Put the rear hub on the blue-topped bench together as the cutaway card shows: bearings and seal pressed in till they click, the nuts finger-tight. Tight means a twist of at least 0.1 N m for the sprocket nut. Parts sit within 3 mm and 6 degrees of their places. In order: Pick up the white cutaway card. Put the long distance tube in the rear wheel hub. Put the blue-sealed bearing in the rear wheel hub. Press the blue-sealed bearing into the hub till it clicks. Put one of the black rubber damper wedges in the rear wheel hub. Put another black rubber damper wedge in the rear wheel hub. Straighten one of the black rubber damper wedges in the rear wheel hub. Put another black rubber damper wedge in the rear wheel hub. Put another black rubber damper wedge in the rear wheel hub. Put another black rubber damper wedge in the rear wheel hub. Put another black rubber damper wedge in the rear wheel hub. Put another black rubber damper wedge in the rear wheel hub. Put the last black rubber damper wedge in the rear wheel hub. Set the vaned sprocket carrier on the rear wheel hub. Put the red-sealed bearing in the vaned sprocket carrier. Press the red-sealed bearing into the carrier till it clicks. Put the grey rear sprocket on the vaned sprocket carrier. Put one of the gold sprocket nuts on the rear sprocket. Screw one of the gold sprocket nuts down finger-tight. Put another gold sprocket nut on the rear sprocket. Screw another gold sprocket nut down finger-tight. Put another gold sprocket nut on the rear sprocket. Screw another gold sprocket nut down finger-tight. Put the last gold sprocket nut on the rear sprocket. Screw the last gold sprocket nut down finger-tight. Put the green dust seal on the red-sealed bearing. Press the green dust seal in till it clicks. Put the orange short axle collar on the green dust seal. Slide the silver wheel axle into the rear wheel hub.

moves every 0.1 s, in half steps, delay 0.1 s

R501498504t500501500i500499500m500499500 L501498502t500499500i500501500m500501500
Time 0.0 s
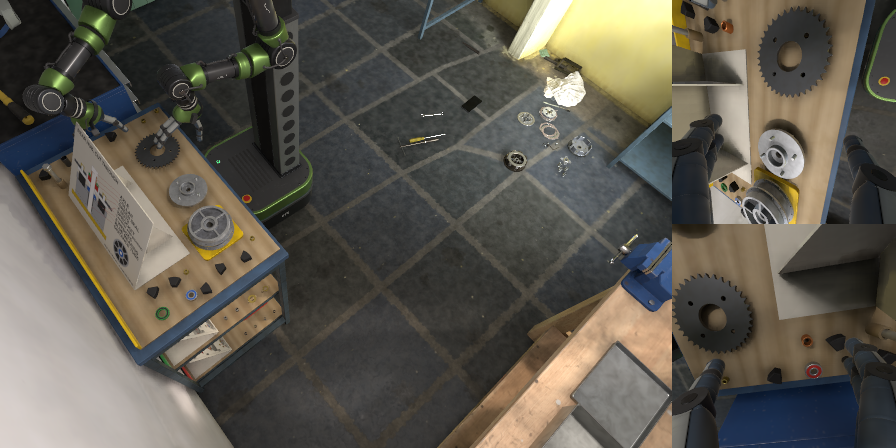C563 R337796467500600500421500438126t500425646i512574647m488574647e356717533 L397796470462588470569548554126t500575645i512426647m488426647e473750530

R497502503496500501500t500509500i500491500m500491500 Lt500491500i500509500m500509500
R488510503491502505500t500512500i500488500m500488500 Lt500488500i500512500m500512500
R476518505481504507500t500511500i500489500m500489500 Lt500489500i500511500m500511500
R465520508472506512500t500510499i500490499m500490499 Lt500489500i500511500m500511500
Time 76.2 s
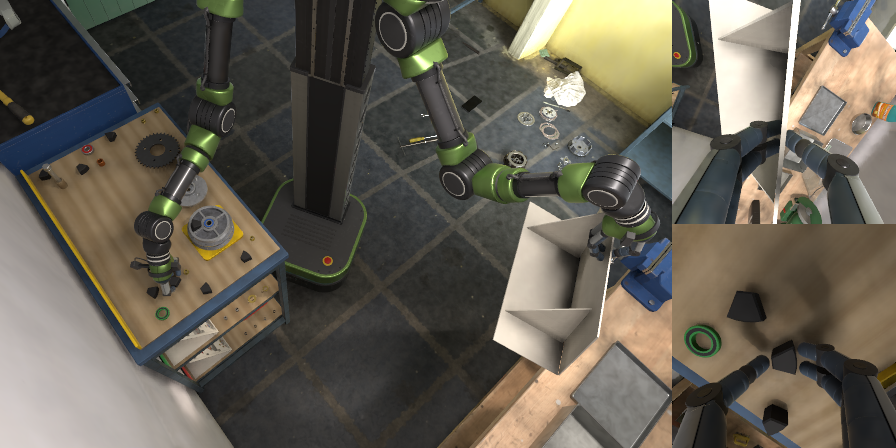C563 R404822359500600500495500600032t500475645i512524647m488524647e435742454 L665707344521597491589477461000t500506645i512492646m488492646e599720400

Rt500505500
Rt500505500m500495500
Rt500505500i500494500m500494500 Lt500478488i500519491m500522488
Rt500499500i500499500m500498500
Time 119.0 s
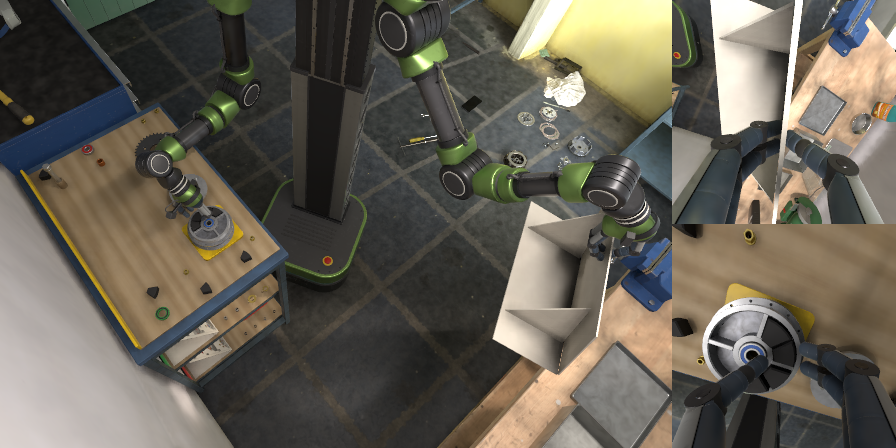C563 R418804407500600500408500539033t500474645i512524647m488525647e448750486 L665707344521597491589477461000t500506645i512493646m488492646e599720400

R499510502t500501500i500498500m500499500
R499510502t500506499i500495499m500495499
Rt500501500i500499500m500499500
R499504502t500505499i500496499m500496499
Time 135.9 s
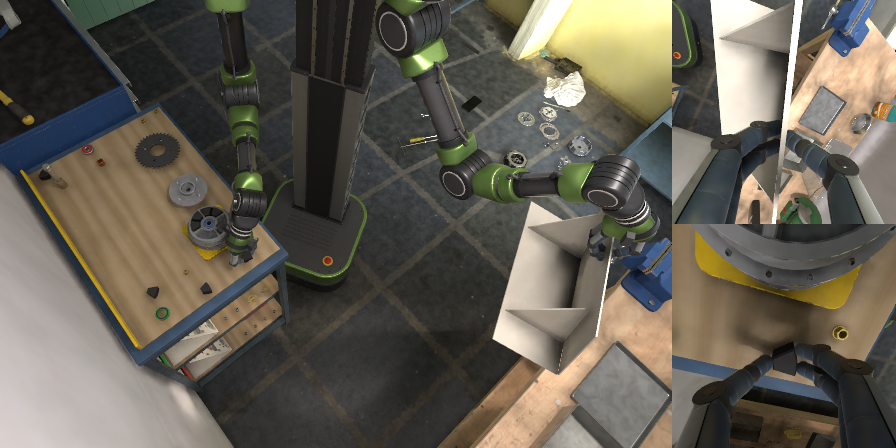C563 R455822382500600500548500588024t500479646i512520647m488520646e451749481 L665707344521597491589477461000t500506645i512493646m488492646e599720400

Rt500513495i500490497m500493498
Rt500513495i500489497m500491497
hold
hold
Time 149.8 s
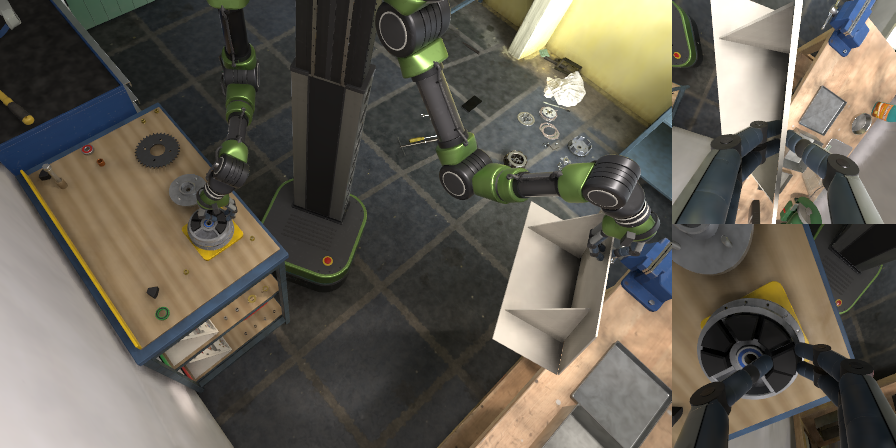C563 R436806407502600501594498534025t500479645i512521647m488521647e449749499 L665707344521597491589477461000t500506645i512493646m488492646e599720400

Rt500495500i500506500m500505500
Ri500504500
hold
hold
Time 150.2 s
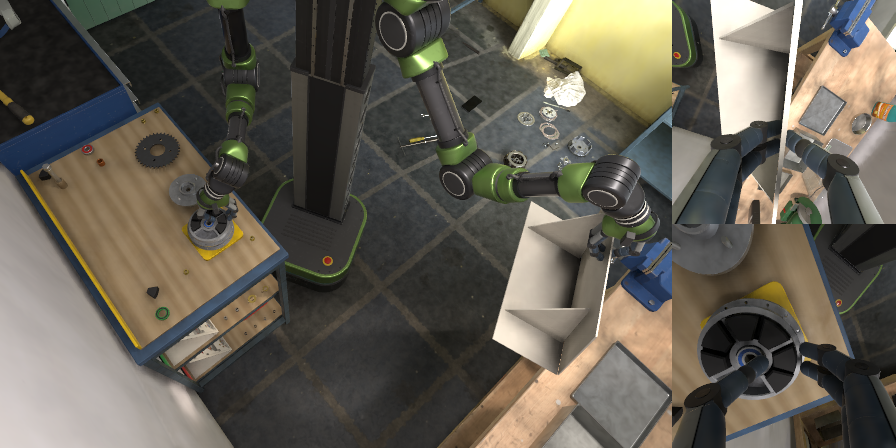C563 R436806407502600501594498534036t500473645i512526647m488526647e449749499 L665707344521597491589477461000t500506645i512493646m488492646e599720400

hold
Rt500499501
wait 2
R491484505
R479472508499502498500
R447470517499504498500
R414478528499506498500
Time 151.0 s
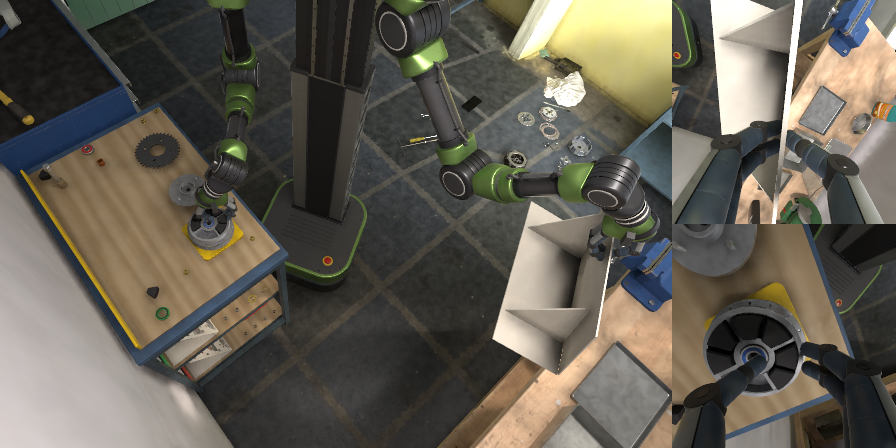C563 R434803407503600501594497533037t500472646i512526647m488526647e450749499 L665707344521597491589477461000t500506645i512493646m488492646e599720400

R382484537498508501500
R366484540496510501500
R358486542496510501500
R356486543496512501500
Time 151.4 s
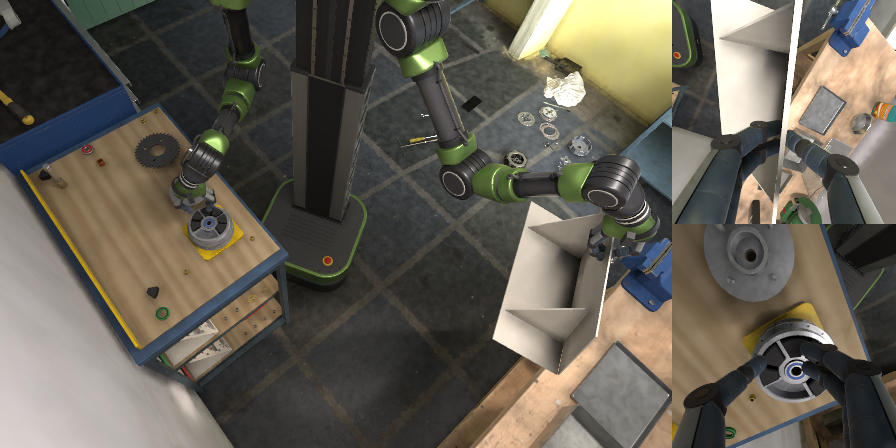C563 R414800413504600499596497528037t500472646i512526647m488526647e454749501 L665707344521597491589477461000t500506645i512493646m488492646e599720400

R354484543496512501500
R354484541497512503500
R354484541497512503500
R354486543495512504500
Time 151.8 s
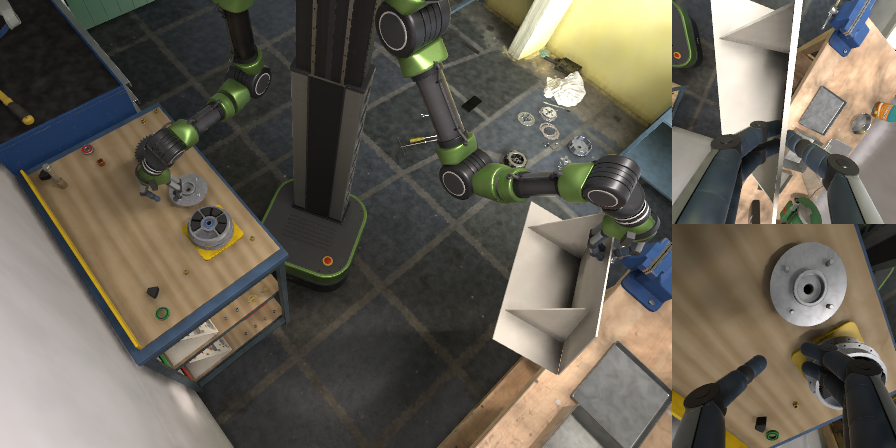C563 R392798419504600497597497522037t500472646i512526647m488526647e455749496 L665707344521597491589477461000t500506645i512493646m488492646e599720400

R354486543496512501500
R354484543496514501500
R354484543496514501500
R354484543497514503500
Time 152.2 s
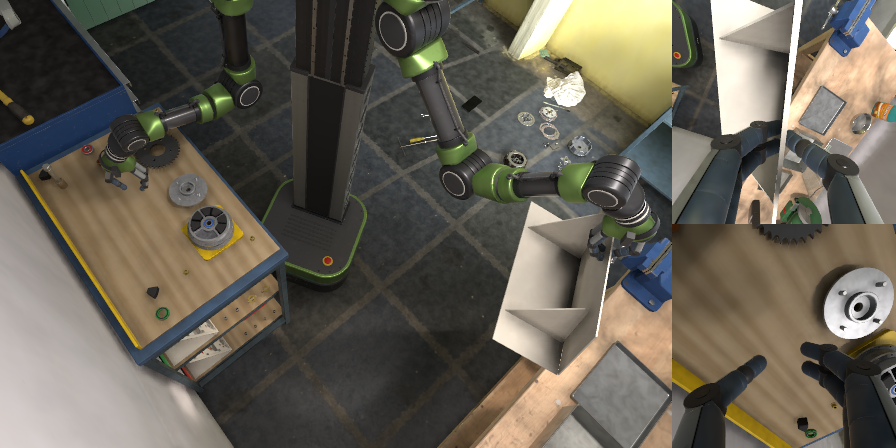C563 R363795427504600494599497514037t500472646i512526647m488526647e444749484 L665707344521597491589477461000t500506645i512493646m488492646e599720400

R354484543497512503500
R356484543497512503500
R356484543496512501500
R356484543496512501500
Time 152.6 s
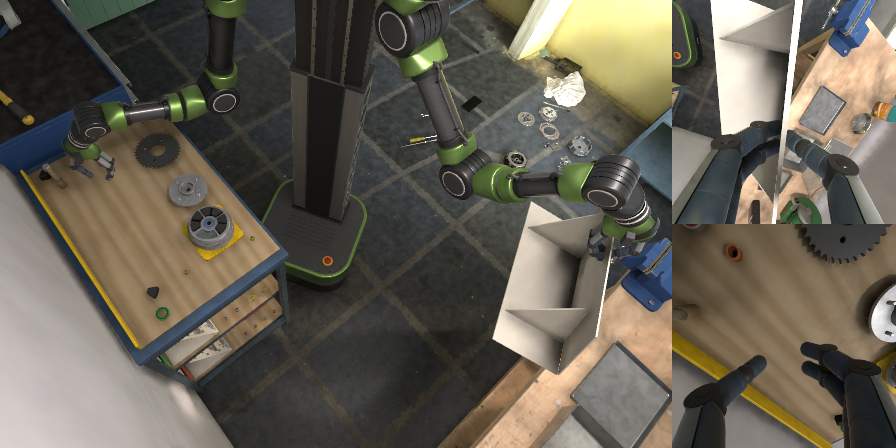C563 R341792433503600491600498507037t500472646i512526647m488526647e432748479 L665707344521597491589477461000t500506645i512493646m488492646e599720400

R356484543496512501500
R356484543497512503500
R356484543497512503500
R358484542497512503500
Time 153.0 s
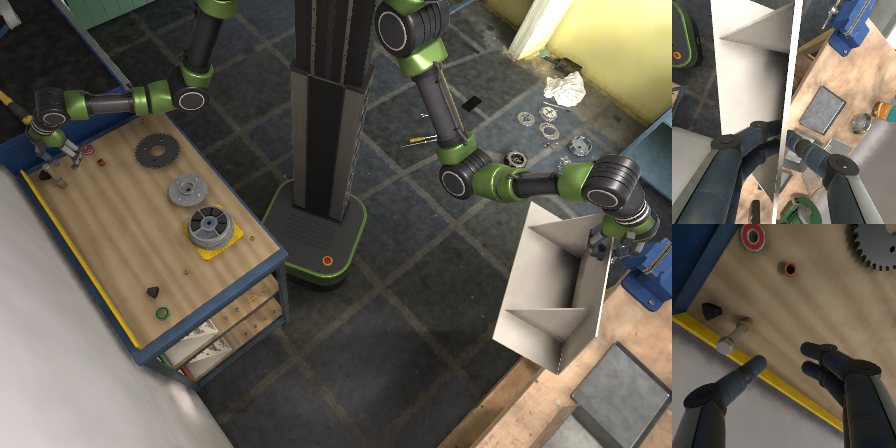C563 R312790441502599489600498499037t500472646i512526647m488526647e407739475 L665707344521597491589477461000t500506645i512493646m488492646e599720400

R370486539497510503500 Li500519490
R385486534497508503500
R410488527497506503500
R435490520
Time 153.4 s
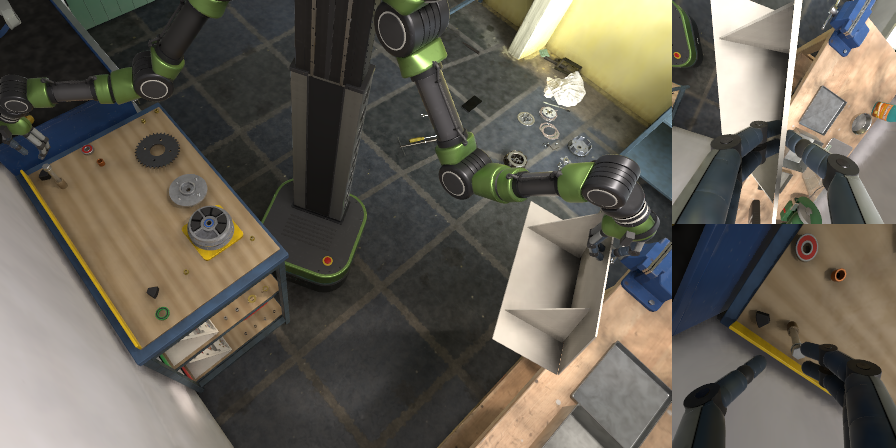C563 R289787448500599487600499493037t500472646i512526647m488526647e389726474 L665707344521597491589477461000t500506645i512492646m488492646e599720400

R466496512499504502500
hold
R499498502
hold
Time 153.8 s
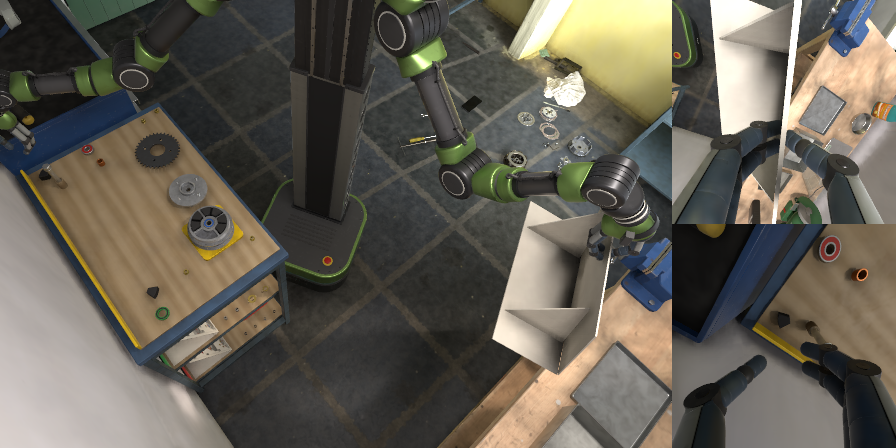C563 R283787449499599486600499491037t500472646i512526647m488526647e385722474 L665707344521597491589477461000t500506645i512492646m488492646e599720400

hold
hold
hold
R501504502 L499500504
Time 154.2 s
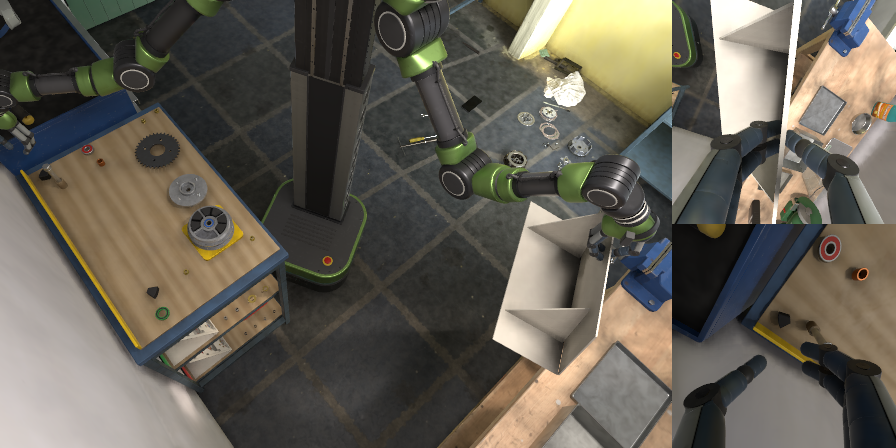C563 R283786449499599486600500491037t500472646i512526647m488526647e385722474 L665707344521597491589477461000t500506645i512492646m488492646e599720400

R501514502e498512499 L499510504e499514498
R501530502e498530499 L501528504e499530498
R501546502e498544499 L501546502e499546498
R501560502e496546499 L501558502e496554501
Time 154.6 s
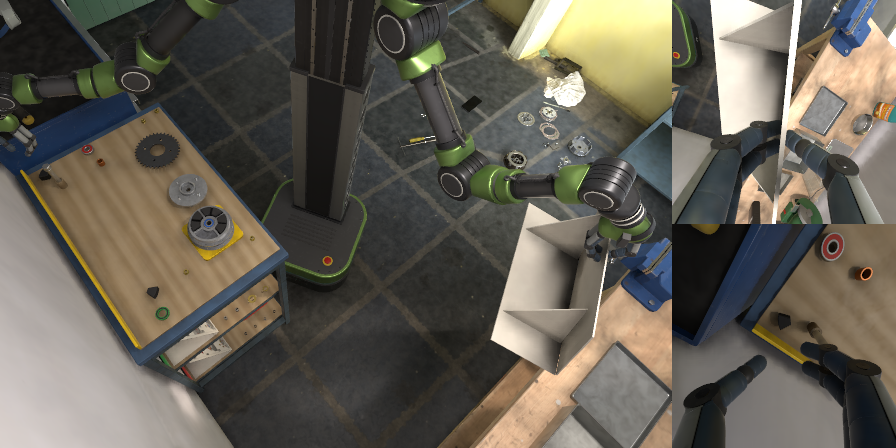C563 R283791449499599486600500491037t500472646i512526647m488526647e385727474 L665712344521597491589477461000t500506645i512492646m488492646e599725401

R501558502e496546499 L499556502e496554501
R501552502e498546499 L499550502e498550501
R499546504e498546499 L499544504e499546498
R501546504e498546499 L501544504e499546498
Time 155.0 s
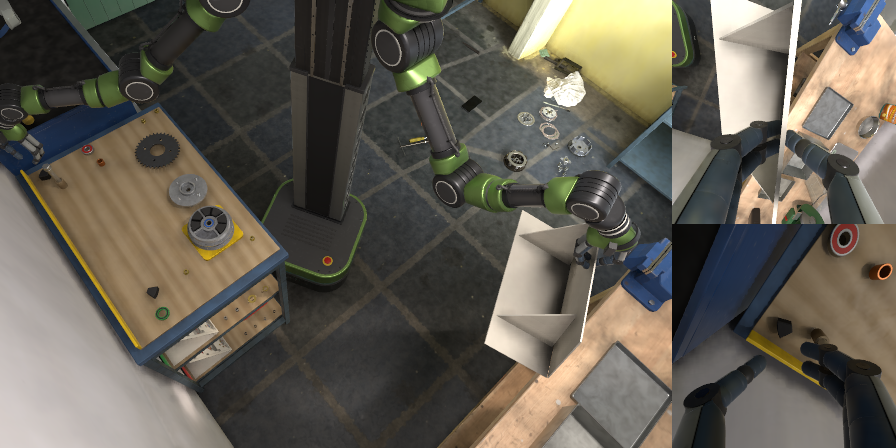C563 R283800449499599486600500491037t500472646i512526647m488526647e385733474 L665721344521597491589477461000t500506645i512492646m488492646e599732401

R501544504e498546499 L501542504e501546498
R501544502e498546499 L501544502e501546498
R501546502e498546499 L501542502e501546498
R501540502e499546498 L499536502e503542495
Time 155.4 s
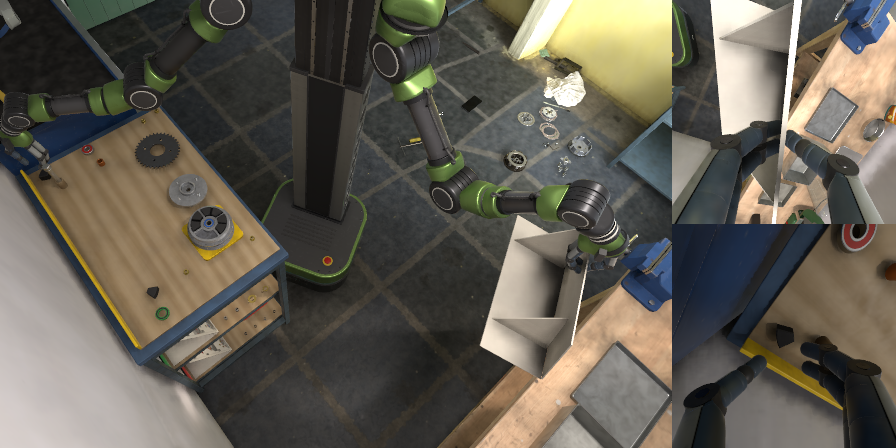C563 R283810449499599486600500491037t500472646i512526647m488526647e385744474 L665730344521597491589477461000t500506645i512492646m488492646e599742401

R501526502e499540498 L499522502e504532493
hold
hold
hold
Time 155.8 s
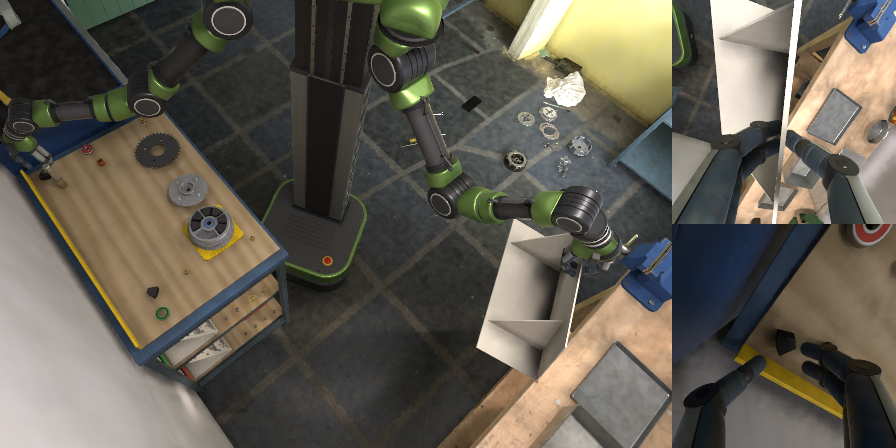C563 R283813449499599486600500491037t500472646i512526647m488526647e385749474 L665733344521597491589477461000t500506645i512492646m488492646e599746400

L501498504
hold
hold
hold
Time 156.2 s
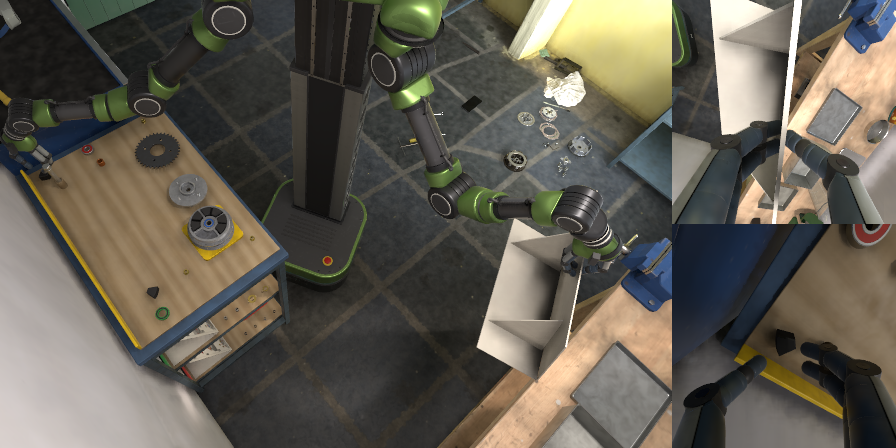C563 R283813449499599486600500491037t500472646i512526647m488526647e385749474 L665733344521597491589477461000t500506645i512492646m488492646e599746400

hold
hold
hold
hold
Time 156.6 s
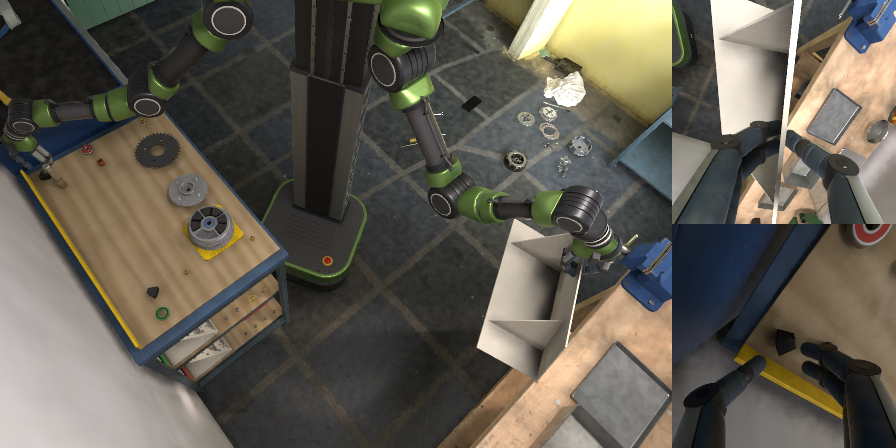C563 R283813449499599486600500491037t500472646i512526647m488526647e385749474 L665733344521597491589477461000t500506645i512492646m488492646e599746400

hold
hold
hold
R502498501
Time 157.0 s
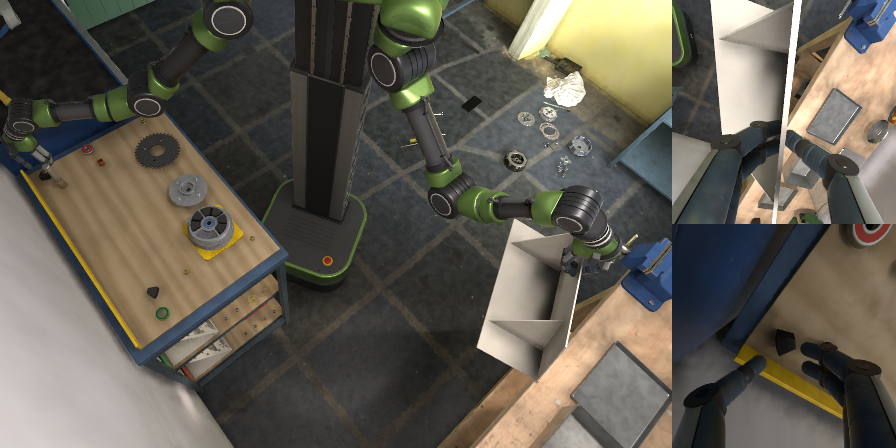C563 R283813449499599486600500491037t500472646i512526647m488526647e385749474 L665733344521597491589477461000t500506645i512492646m488492646e599746400

hold
hold
hold
hold
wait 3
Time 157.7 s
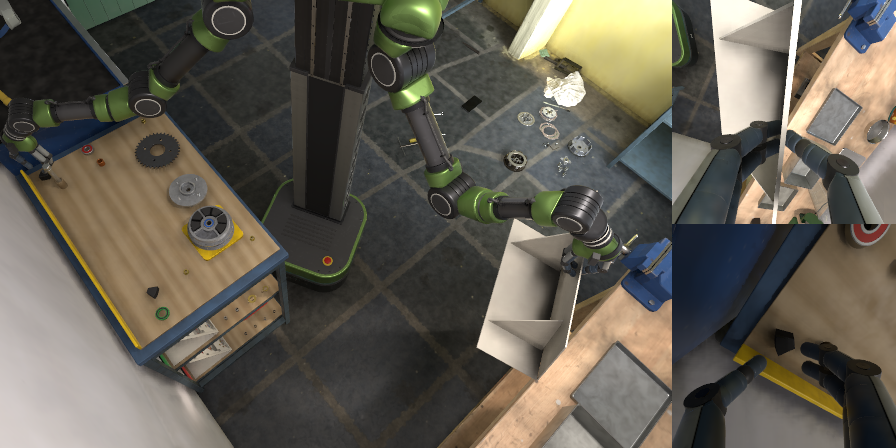C563 R283813449499599486600500491037t500472646i512526647m488526647e385749474 L665733344521597491589477461000t500506645i512492646m488492646e599746400

hold
R501512502500498500500
R501524502
R501534502
R501536502500498500500
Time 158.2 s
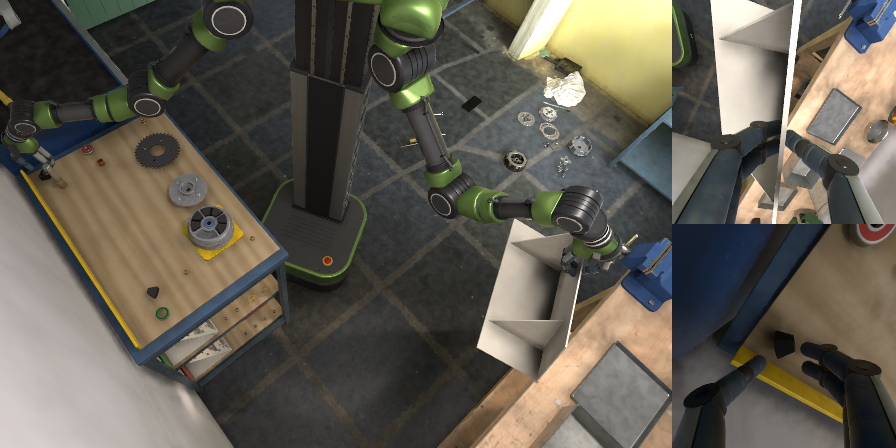C563 R283816449499599486600500492037t500472646i512526647m488526647e385748474 L665733344521597491589477461000t500506645i512492646m488492646e599746400

R501534502
R501530504
R501518504
hold
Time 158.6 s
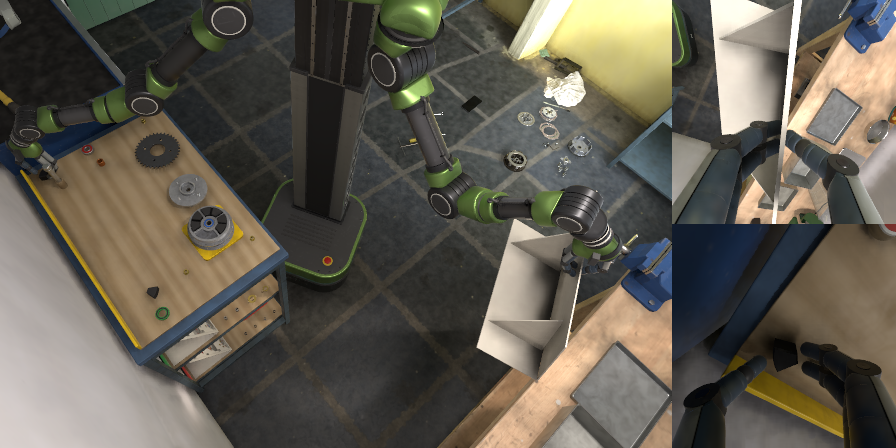C563 R283822449499599486600500493037t500472646i512526647m488526647e384747474 L665733344521597491589477461000t500506645i512492646m488492646e599746400

hold
R501500502
hold
Rt500505500i500495500m500495500
Rt500506500i500494500
Rt500506500m500495500
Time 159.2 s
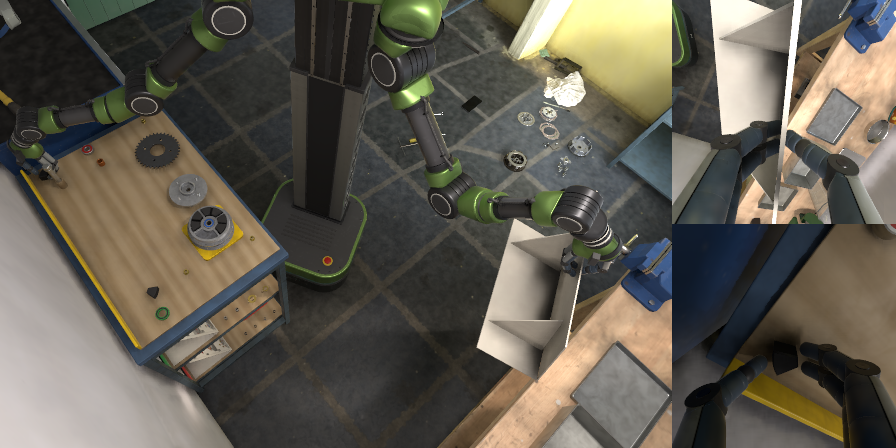C563 R283822449499599486600500493033t500474646i512524647m488524647e384747474 L665733344521597491589477461000t500506645i512492646m488492646e599746400

Rt500506500i500494500m500494500
Rt500506500i500494500m500494500
Rt500502500i500494500m500499500
Rt500504498i500498499m500497499
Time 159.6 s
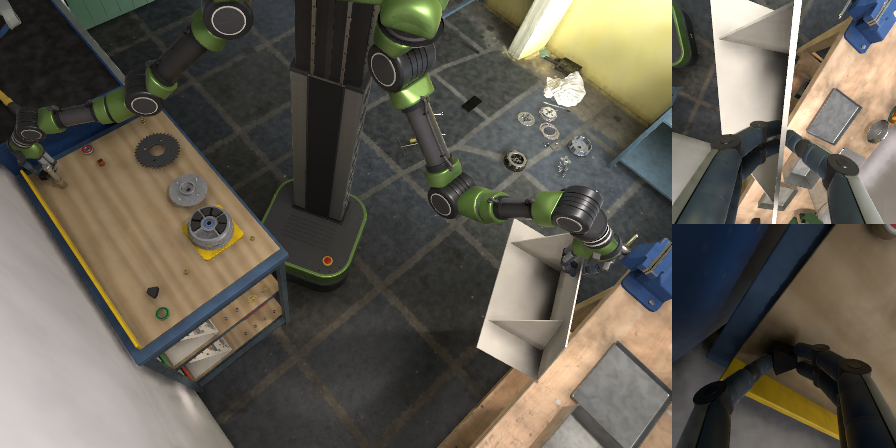C563 R283822449499599486600500493023t500480647i512518647m488520647e384747474 L665733344521597491589477461000t500506645i512492646m488492646e599746400

Rt500509496i500495497m500493497
Rt500510496i500494497m500491497
hold
Rt500509497m500489497
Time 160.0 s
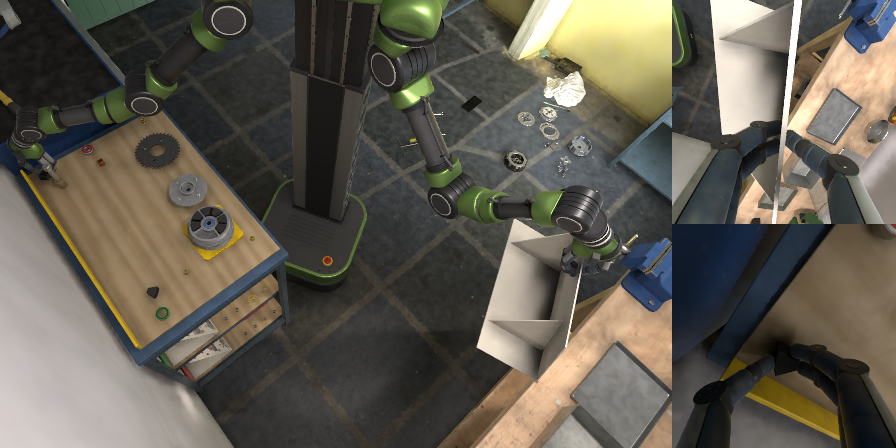C563 R283822449499599486600500493018t500482645i512515645m488521647e384747474 L665733344521597491589477461000t500506645i512492646m488492646e599746400

hold
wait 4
R501480502500504500500
R501458502500510500500
R501432502500528500500
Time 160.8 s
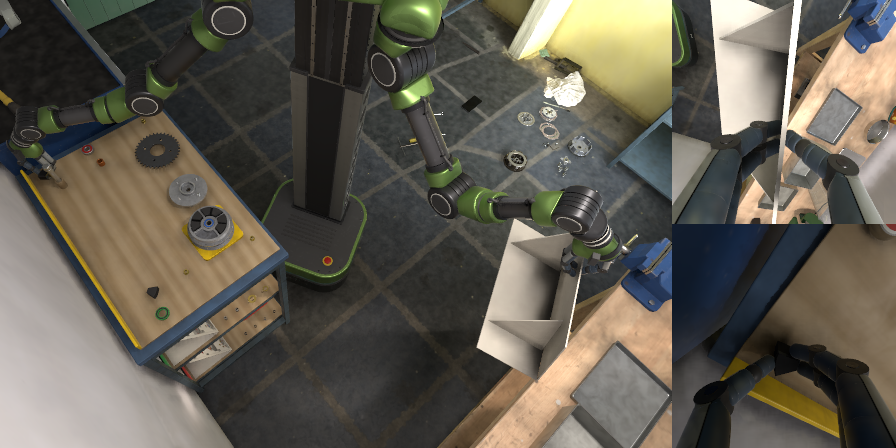C563 R283820449499599486600500491018t500482645i512515645m488520647e384747474 L665733344521597491589477461000t500506645i512492646m488492646e599746400

R502414501500546500500
R504398499499562498500m500488496
R508390498499570498500t500510497i500496499m500487496
R512390497499576498500t500511496i500495499m500486495
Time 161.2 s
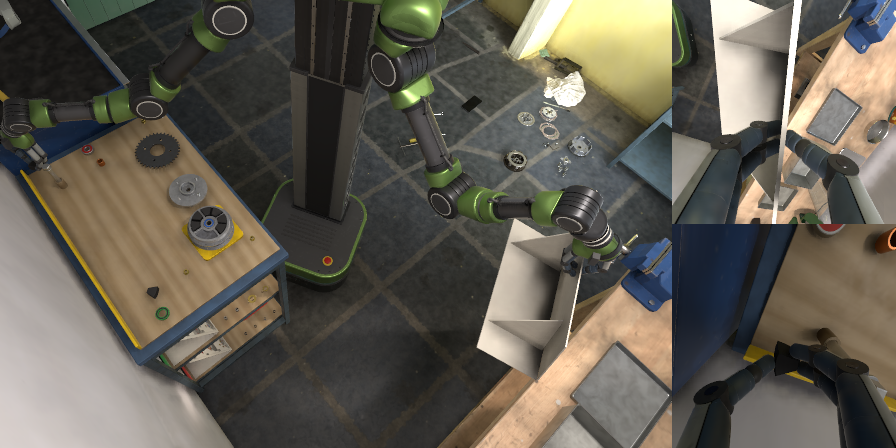C563 R284805449495599487593500464018t500482645i512515645m488520647e386750472 L665733344521597491589477461000t500506645i512492646m488492646e599746400

R517392495500578500500
R524396491500578500500
R532400489501578498500
R541406484501578498500
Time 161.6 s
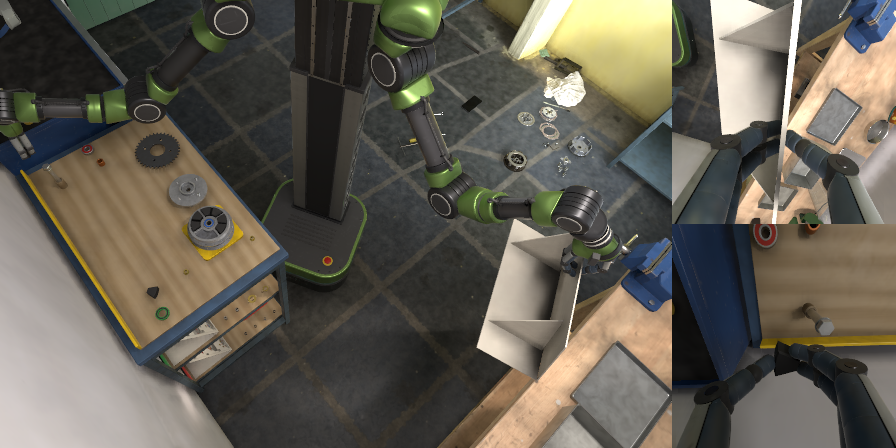C563 R288784448489599490562499422017t500483645i512514646m488520647e385747466 L665733344521597491589477461000t500506645i512492646m488492646e599746400

R547412483499576498500
R557420480498570507500
R562428478496562516500
R572436474493546535500
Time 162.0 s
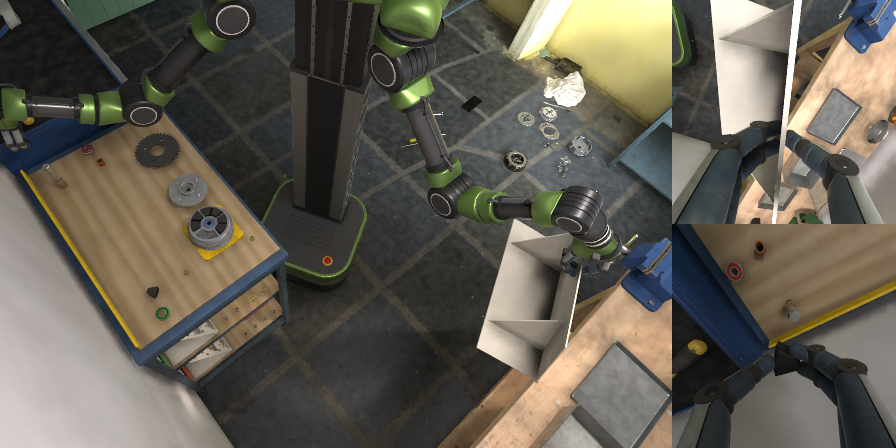C563 R297769444481598495523500403017t500483645i512514646m488520647e386745461 L665733344521597491589477461000t500506645i512492646m488492646e599746400

R581444471490532553500
R593452470485526565500
R598458470477526565500
R596466471465528560500
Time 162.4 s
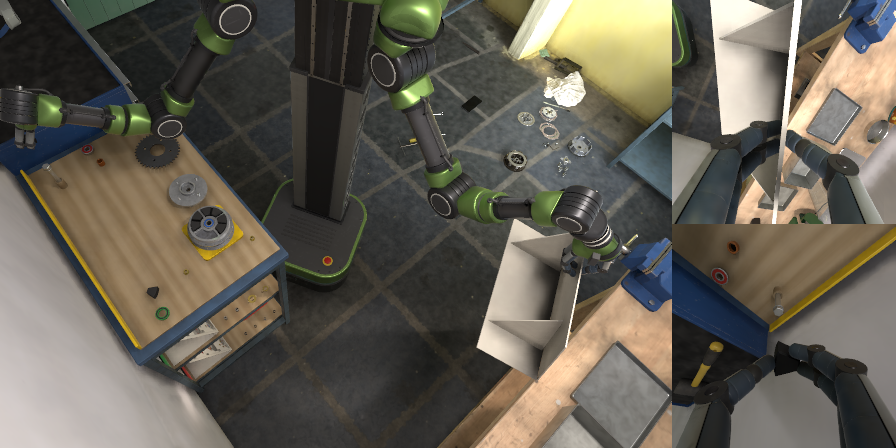C563 R309761439451587494506497400017t500483645i512514646m488520647e398756461 L665733344521597491589477461000t500506645i512492646m488492646e599746400

R590476473455526554500
R578484476447526546500
R567490479440524538500
R556494484433522527500
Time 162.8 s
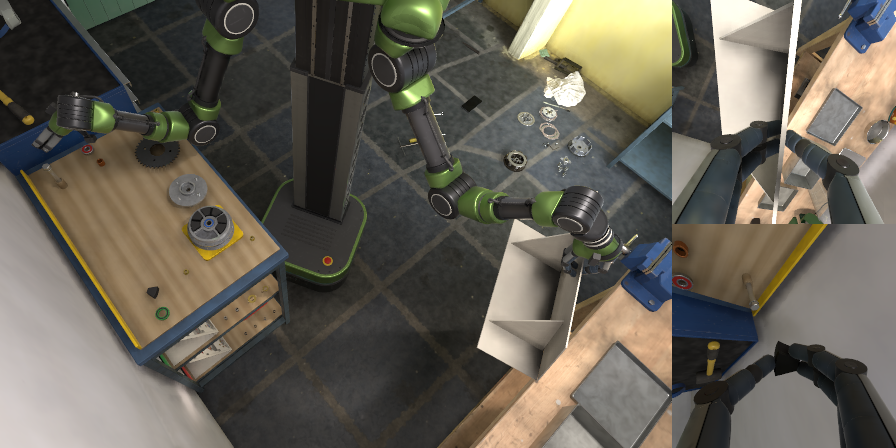C563 R325756433422560482494465406017t500483645i512514646m488520647e422769467 L665734344521597491589477461000t500506645i512492646m488492646e599746400

R548498486429520520500
R541498491427520512500
R533498493427522506500
R527498494427522498500m500485494
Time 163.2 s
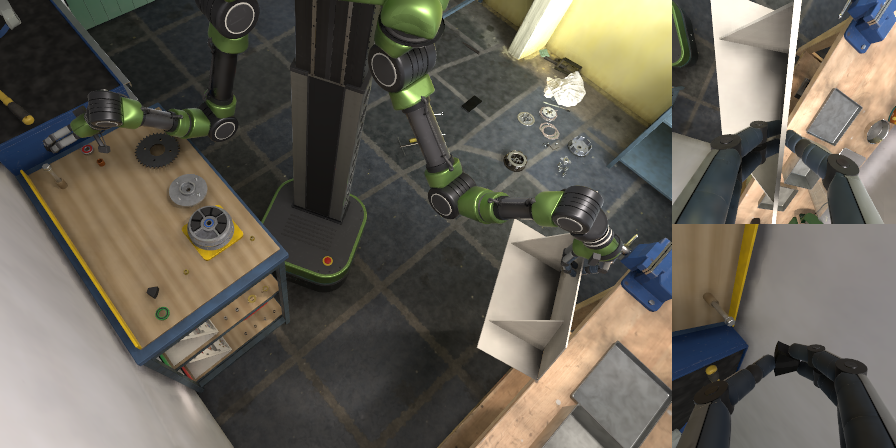C563 R333755430414543472490432427017t500483645i512514646m488520647e430773473 L665734344521597491589477461000t500506645i512492646m488492646e599746400

R523500493427522491500
R521500494427520485500
R520500497428520481500
R520500497431520476500
